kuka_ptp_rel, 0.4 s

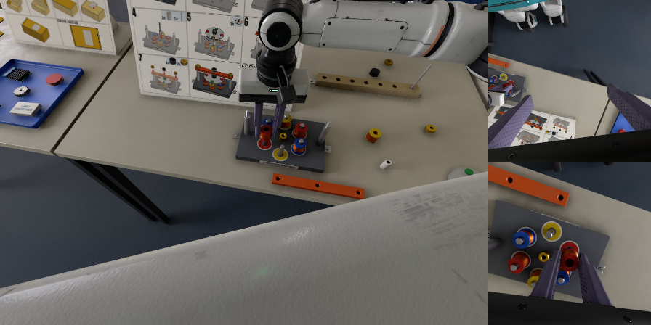R joints 83 37 -90 101 83 -87 79, 456 -150 73, 0 0 -100, 26 97 0, 30. L joints 144 31 -102 78 -48 115 -129, 397 190 482, 0 0 -100, 0 100 0, 128. Torso joints 409. Base. Head -14 60. Camera 135 -16 511, 49 -12 -87, -24 -97 0

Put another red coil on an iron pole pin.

R: PTP_REL {A1 -0.64, A2 -0.05, A3 -0.30, A4 -0.20, A5 -0.64, A6 0.59, A7 -0.07}
R: GRIP(0.0)
